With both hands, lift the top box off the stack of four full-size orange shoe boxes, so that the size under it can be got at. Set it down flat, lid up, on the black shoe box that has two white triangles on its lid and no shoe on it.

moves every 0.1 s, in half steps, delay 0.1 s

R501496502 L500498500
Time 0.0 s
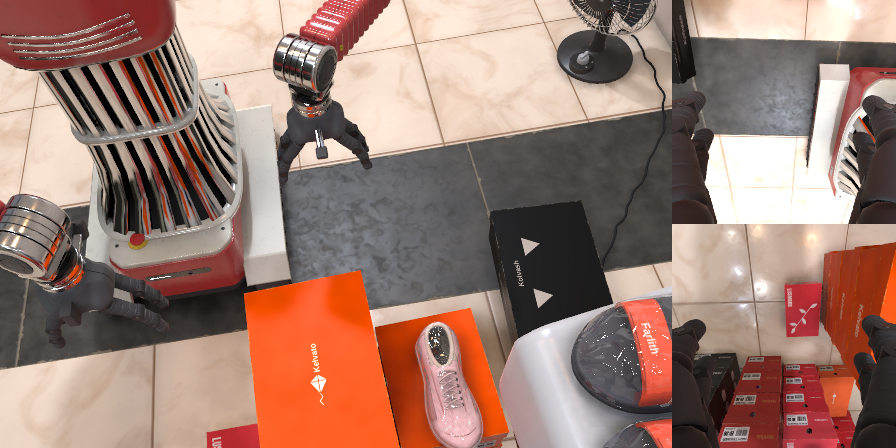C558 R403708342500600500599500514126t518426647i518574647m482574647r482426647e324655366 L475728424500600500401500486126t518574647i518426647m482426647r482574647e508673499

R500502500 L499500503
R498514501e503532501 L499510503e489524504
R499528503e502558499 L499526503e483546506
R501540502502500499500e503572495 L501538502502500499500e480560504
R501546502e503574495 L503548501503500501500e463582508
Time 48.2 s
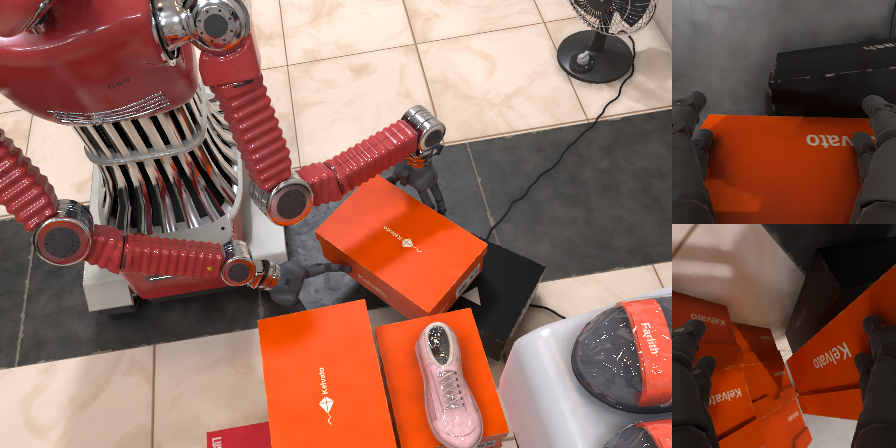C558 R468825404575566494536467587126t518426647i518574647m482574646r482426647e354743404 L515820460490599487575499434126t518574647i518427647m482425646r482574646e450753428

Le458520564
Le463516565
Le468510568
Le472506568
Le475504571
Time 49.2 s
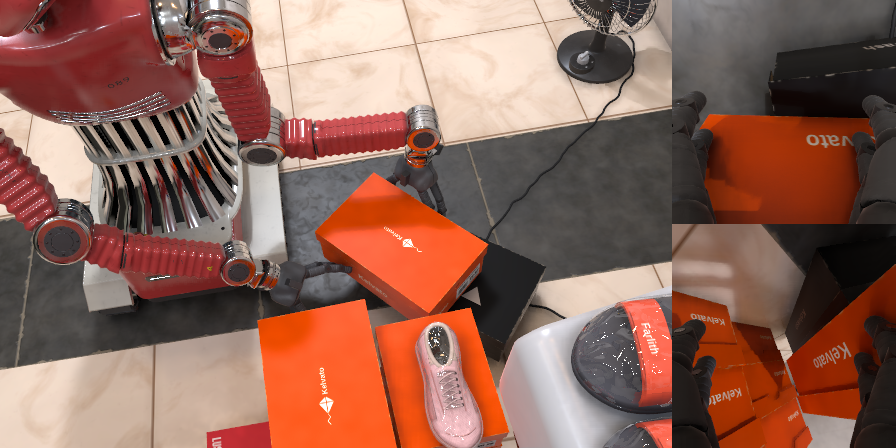C558 R468825404575566494536467587126t518426647i518575645m482574647r482426647e354743404 L515820460490599487575499434126t518574647i518427647m482426646r482574647e439755469

Le504482575
Ri500506498 L486502484e510478575
Lm500506502e514476573
R510492511i500506498m500519490 L493502492e519478559
R497492497i500506498 L507502508r500495503e526484535
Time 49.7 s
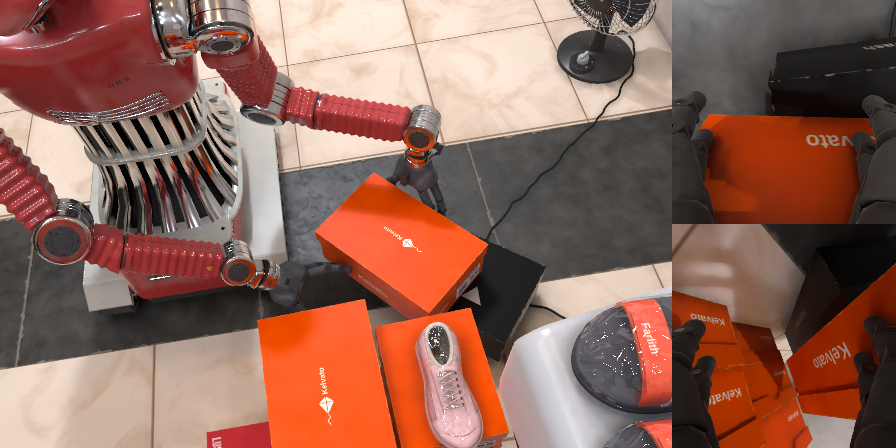C558 R468825404575566494536467587126t518426647i518575646m482574647r482426647e354743404 L515820460490599486575499434126t518574647i518427647m482425646r482573647e443749489

R480488485 L520484523
R458478482i500500501 L527448529r500498501
R441470482i500495502m500501499 L521418525m500498500r500503499
R429460488m500487507 L513396515m500496499r500504498
R422452494i500495502m500484508 L494396502499518498500m500496499r500504498
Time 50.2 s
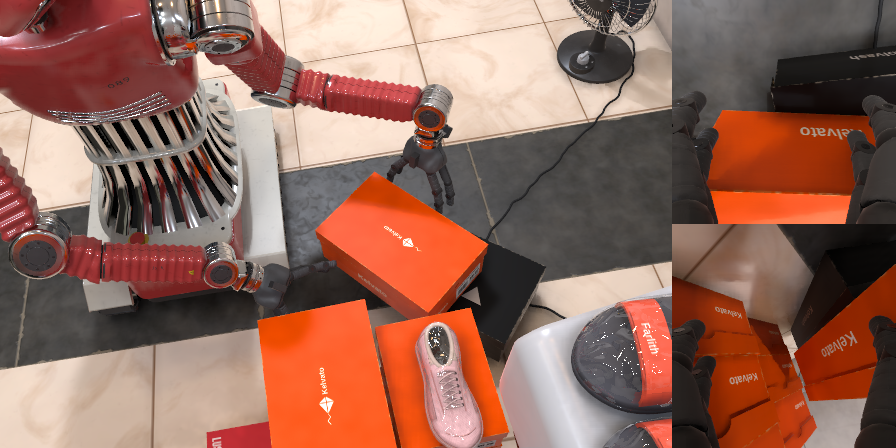C558 R457819400574567493536469588126t518426647i518576646m482587640r482426647e339745395 L520805466488598486576500435126t518574647i518427647m482428648r482572648e448746495

R421448497i500498501m500487506 L472410484497556491500
R419446497 L453436471496588487500
R422448499 L440470465495606485500e486460559
R422448499e417480471 L437492462496612487500
R420446499 L437498462496616487500
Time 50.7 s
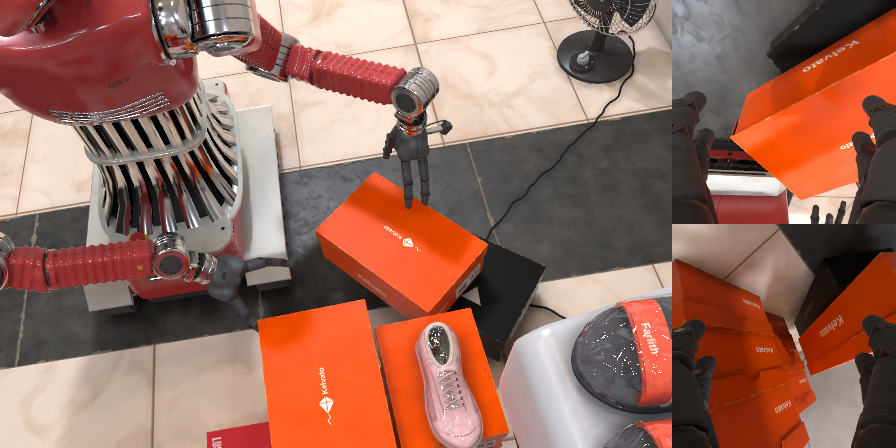C558 R435806399574567493537469588126t518426647i518574647m482575646r482426647e314742387 L508792458491599492506492400126t518574647i518427647m482426647r482574647e445737508

R422448499 L444498464496612487500
R420450499 L444498466496614489500
R420448499 L444500466499616490500
R424450500 L444500466499616492500
R430454500 L446498465500616494500e566452529
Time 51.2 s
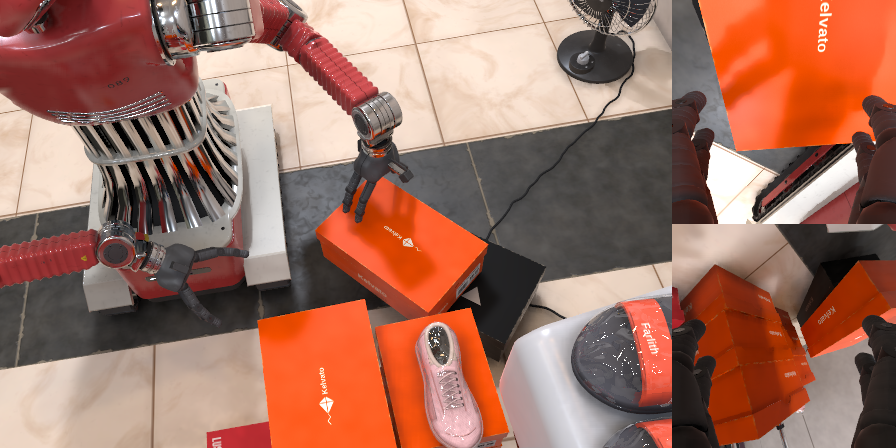C558 R414793399574567493536469588126t518426647i518574647m482574646r482426647e292734384 L493792449496600498416495447126t518574647i518427647m482426647r482574647e452726520

R441460501 L447498467502616493500e580454518
R460470499 L445498468503614495500e587460503
R481486500 L442498464503612497500e596468485
L439500461505614496500e603478468
L436504460508616497500e604494445
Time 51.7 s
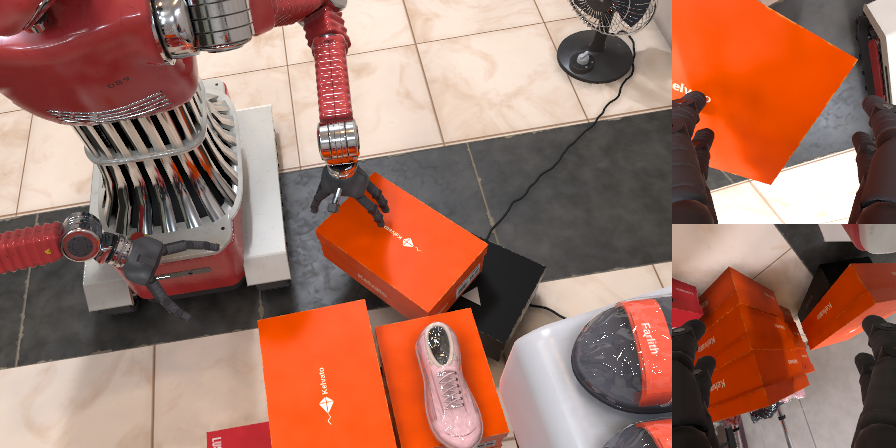C558 R404787399574567493536469588126t518426647i518574647m482574646r482426647e283729384 L478793440502600503413501549126t518574647i518427647m482426647r482574647e476716518

L440508459508608499500e596508426
R500496500 L446518457506594500500
L461520466504566501500
L479510482503534501500
L494500496
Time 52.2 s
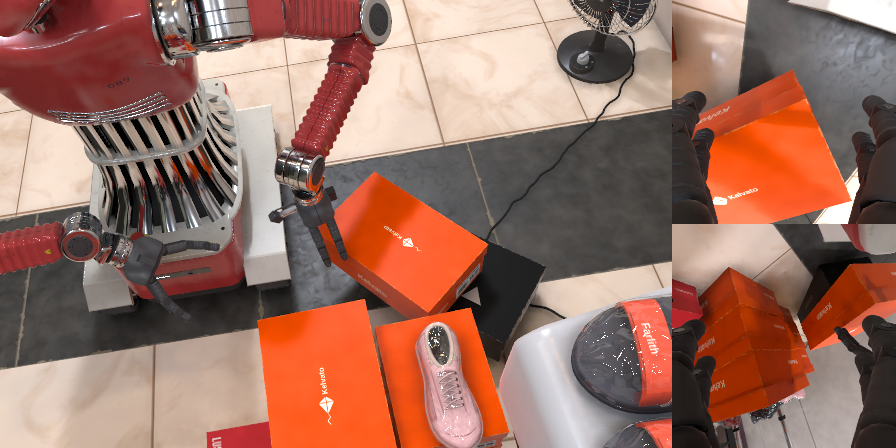C558 R404787399574567493536469588126t518426647i518574647m482574646r482426647e283729384 L466797431507600505467497595126t518574647i518427647m482426647r482574647e493720502

hold
hold
L500516500
L502536499
L504544501
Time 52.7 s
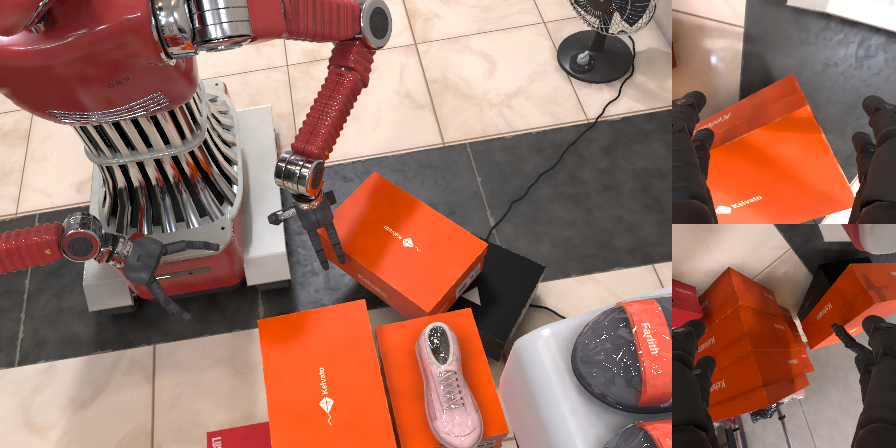C558 R404787399574567493536469588126t518426647i518574647m482574646r482426647e283729384 L466801431506600506467497594126t518574647i518427647m482426647r482574647e492722501

L506542500
L515530501
L525514500
L531502498500496500500
L537498496500492500500
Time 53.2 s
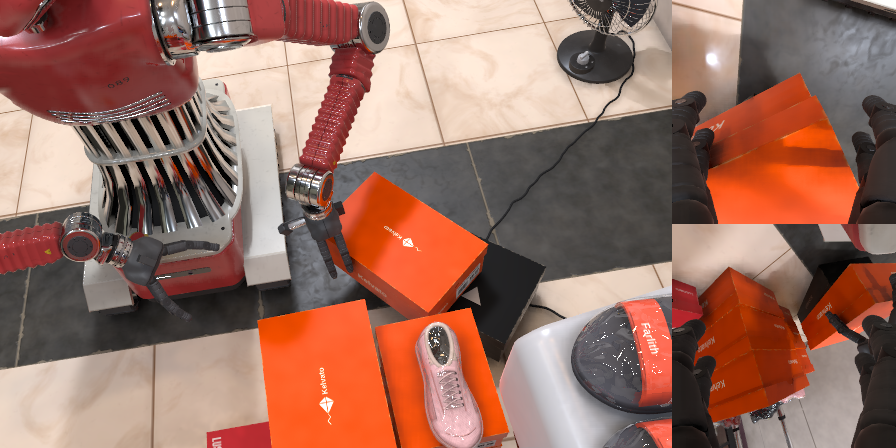C558 R404787399574567493536469588126t518426647i518574647m482574646r482426647e283729384 L471809430506600506466497594126t518574647i518427647m482426647r482574647e492722501

L547496491500490500500
L555496488500488500500
L559496482500488500500
L561496480500490500500
L563496475500490500500
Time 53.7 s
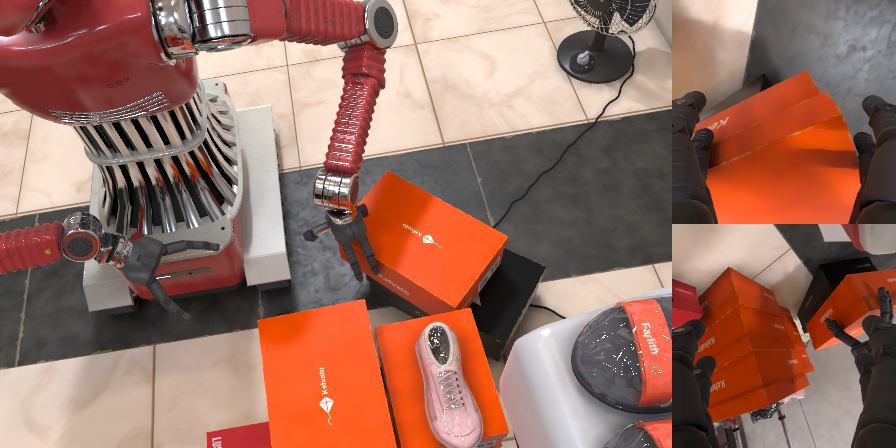C558 R404787399574567493536469588126t518426647i518574647m482574646r482426647e283729384 L485809427505600507458496591126t518574647i518427647m482426647r482575646e496720498

L561496474498492501500
L556496473498494501500m500500499r500497501
L550496473
L539496477500498500500
L530496482r500496502
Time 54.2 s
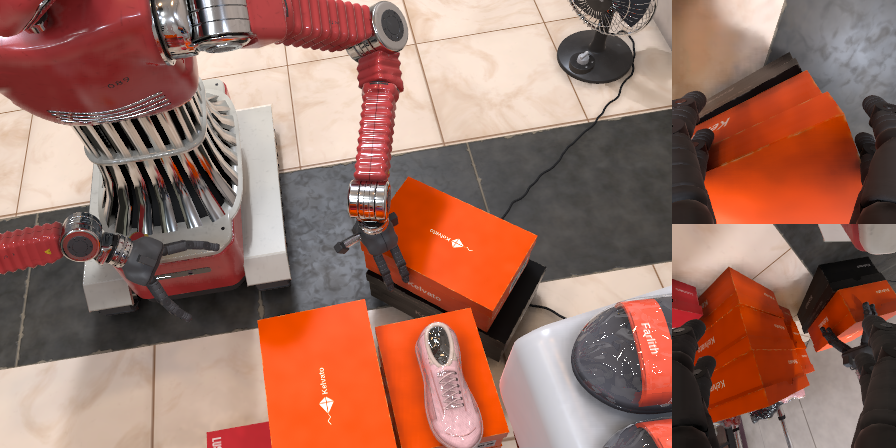C558 R404787399574567493536469588126t518426647i518574647m482574646r482426647e283729384 L499809420505600507453496588126t518574647i518427647m482426646r482576646e500720493

L516498491m500500501
Lr500495502
hold
L500496500
L497498499r500495502
L482500496503502495500
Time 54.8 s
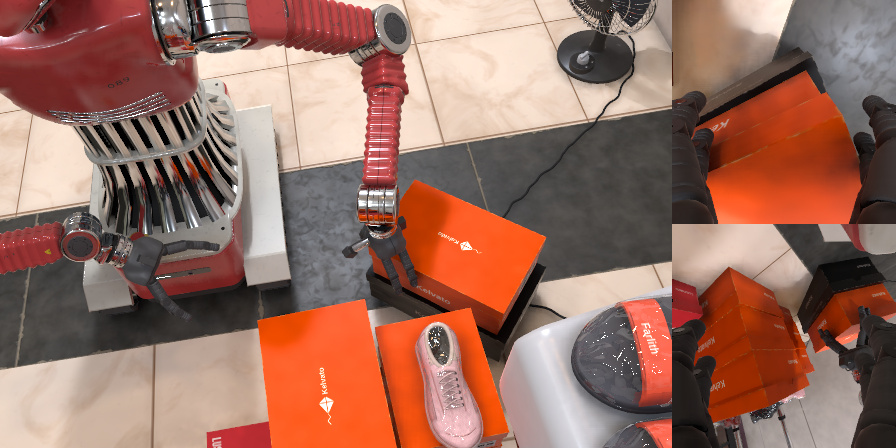C558 R404787399574567493536469588126t518426647i518574647m482574646r482426647e283729384 L501809419505600507453496588126t518574647i518427647m482426647r482575646e501720491

L464504493504504488500
L458512493506508479500r500498501
L461520498508510474500r500502500
L470526499509510470500r500503499
L477530501510510467500
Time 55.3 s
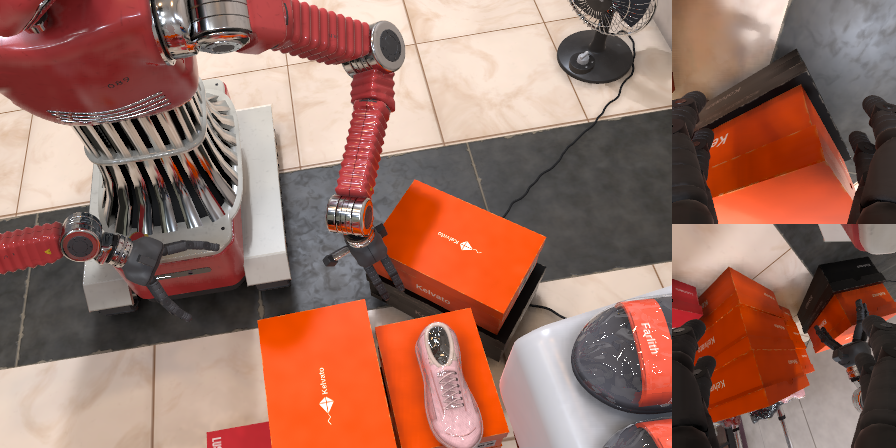C558 R404787399574567493536469588126t518426647i518574647m482574646r482426647e283729384 L493813418522597512457499590126t518574647i518427647m482426647r482572648e495729486

L482534502512510467500
L482536502512510467500
L480544502510510467500
L482554504509510470500
L498562507506506479500
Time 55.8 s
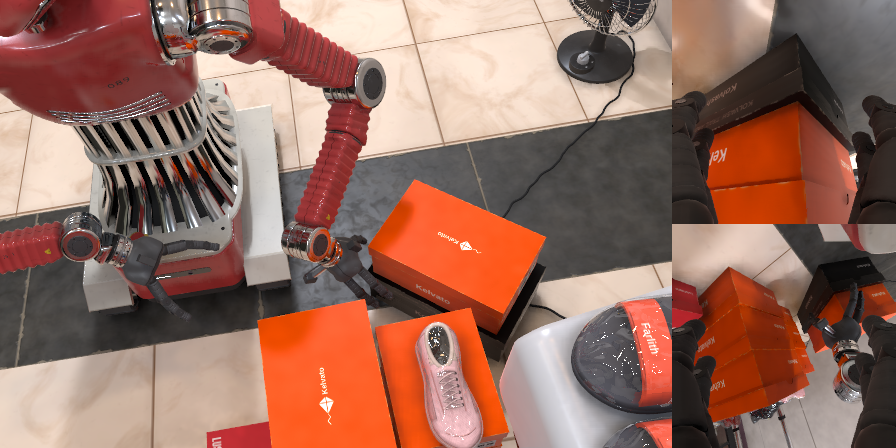C558 R404787399574567493536469588126t518426647i518574647m482574646r482426647e283729384 L488824418551584518466501594126t518574647i518427647m482426647r482574647e484741477

L516566511
L533556512
L542536511
L543516509e520490498
L537506511500502500500
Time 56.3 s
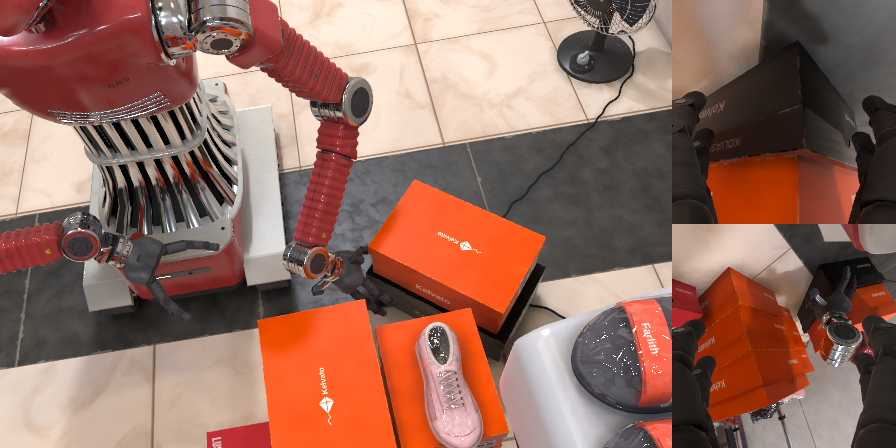C558 R404787399574567493536469588126t518426647i518574647m482574646r482426647e283729384 L495838421557580518468501595126t518574647i518427647m482426647r482574647e483743474

L527500516500506500500
L521498525500512500500
L523496532500516500500m500501500
L532496540500518500500
L539496542500520500500m500505502r500496502
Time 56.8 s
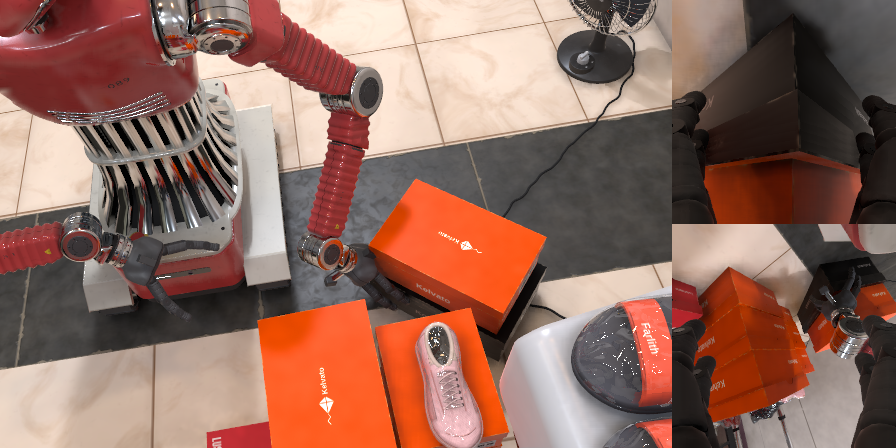C558 R405787399574567493536469588126t518426647i518574647m482574646r482426647e283729384 L502839427558580513477501597126t518574647i518427647m482422645r482578645e488737480

L547496546499522498500m500505502r500494502
L553496546499526498500m500506502r500491503
L562494547499530498500r500489505
L568494545500530500500m500506502r500486506
L571494542502530499500r500483507
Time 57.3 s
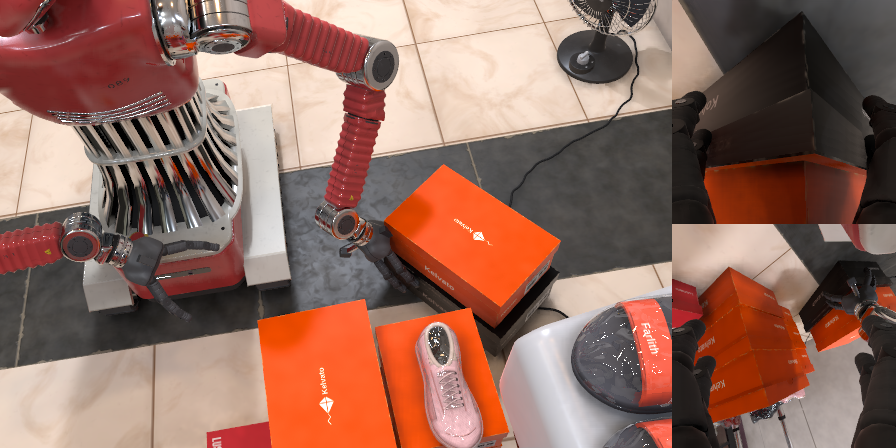C558 R404787399574567493536469588126t518426647i518574647m482574646r482426647e283730384 L513839439560580500498502600126t518574647i518427647m482425646r482584642e498726488

L573494535501530497500m500505502r500481508e542450505
L576494532499532498500r500479508
L578492525500530500500r500477508
L576492521502530499500r500476509
L581494515499530498500m500506503r500475509
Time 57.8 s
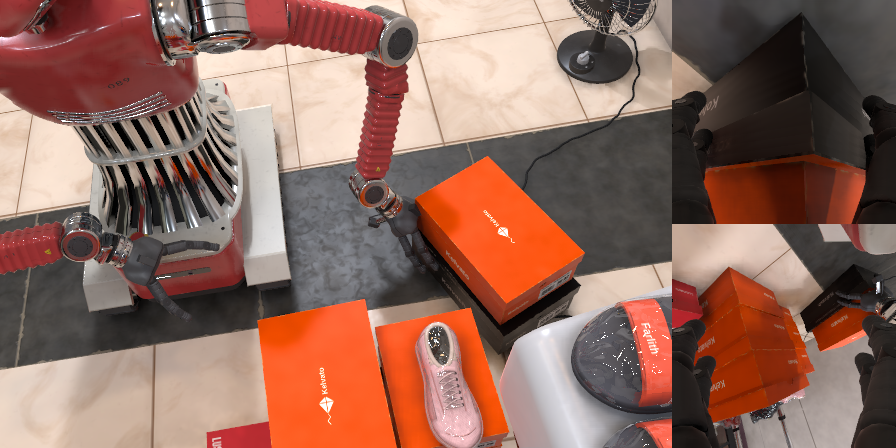C558 R404787399574567493536469588126t518426647i518574647m482574646r482426647e283730384 L530839449558581486521501598126t518574647i518427647m482425646r482582643e506716489

L580492512499528498500r500474509
L584492506499528498500m500507503r500472509
L585494501499528498500r500472509
L583494496499526498500m500509503r500471509
L575492492497522499500r500471508
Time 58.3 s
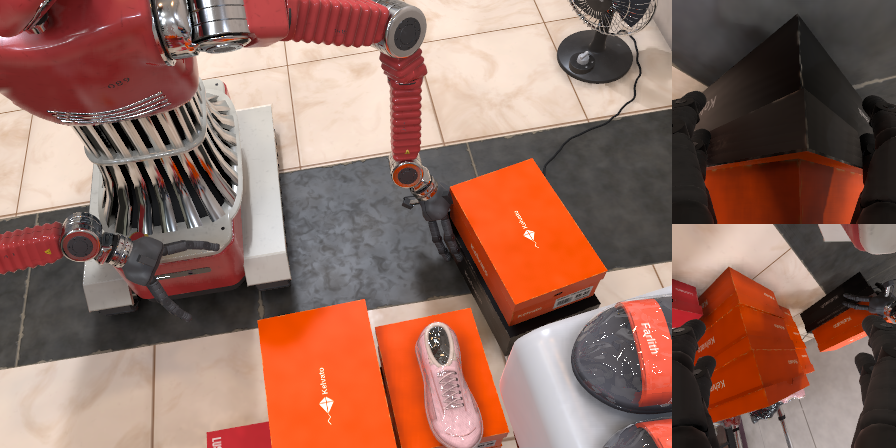C558 R404787399574567493536469588126t518426647i518574647m482574646r482426647e283730384 L549839453554580475542501591126t518574647i518427647m482423646r482579645e508713489

L570494489498520501500m500511504r500470508e497510491
L567492486498518501500m500512504r500470508e495516491
L561492482497516499500m500514505e489520493
L552494485497512499500m500515505r500471507e490522489
L545494483498510501500m500517506r500471507e498516480
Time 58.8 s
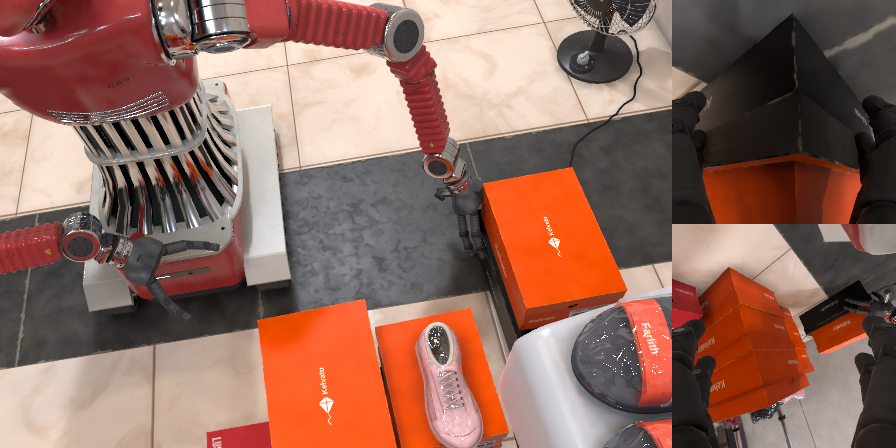C558 R404787399574567493536469588126t518426647i518574647m482574646r482426647e283729384 L564839453550580467555500584126t518574647i518427647m482420644r482575646e506716488

L541492482498508501500m500518507
L532494483498506501500m500520507
L528494482498504501500m500522508
L518492484496502501500m500523508
L511492484m500525508
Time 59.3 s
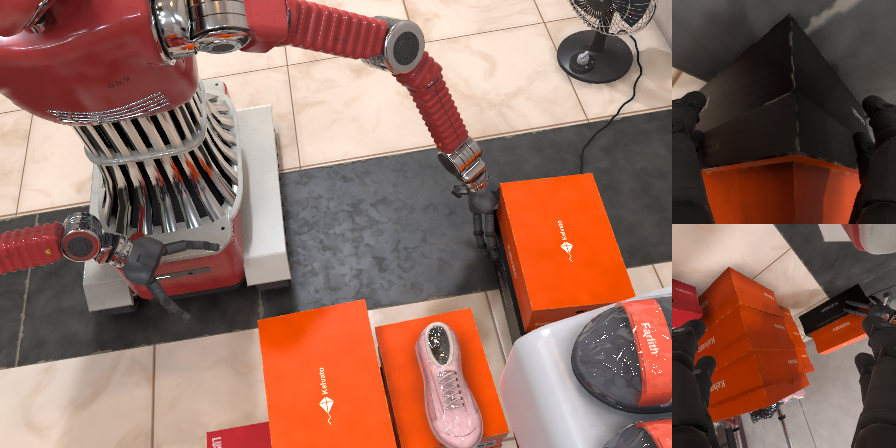C558 R404787399574567493536469588126t518426647i518574647m482574646r482426647e283729384 L571839452548580465560500580126t518574647i518427647m482419644r482574647e507718482

Lm500526509
Lm500528509
Lm500529509
L503494489m500530509
L487494500m500531509
